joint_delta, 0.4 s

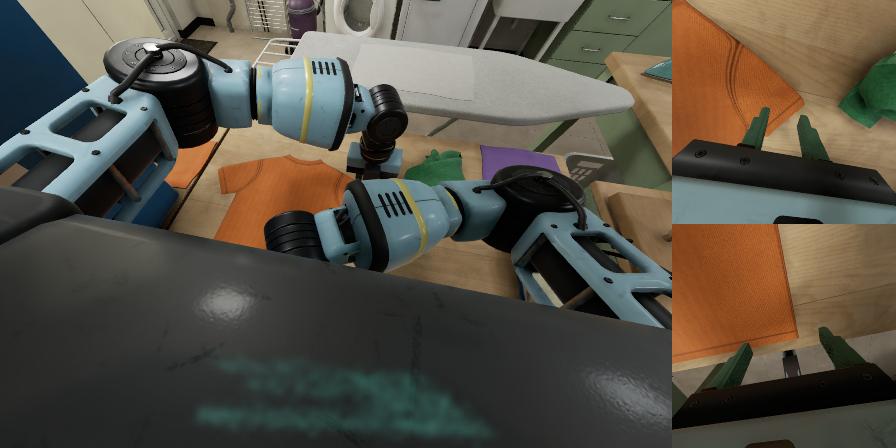R joints 95 -3 -96 114 71 -93 118, 250 80 855, 0 0 -100, 0 -100 0, 93. L joints 111 9 -104 79 90 -75 70, 514 0 854, 0 0 -100, -1 -100 0, 40. Torso joints 430. Base. Head 11 63. Camera 163 13 1320, 45 9 -89, 20 -98 0

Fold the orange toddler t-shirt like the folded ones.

R488501485494483510498437 L486496495488490509496500 E501500
